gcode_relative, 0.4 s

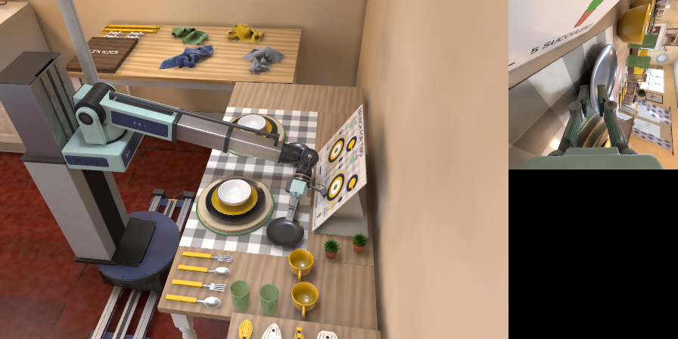R 793 -232 22, -21 -84 -50, -12 -49 87, 14. Camera 855 -1214 1181, -13 72 -68, 99 14 -4

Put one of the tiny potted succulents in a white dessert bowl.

G91 G1 X1.7 Y8.1 Z4.6 A0.0 B0.0 C0.0 S14.0
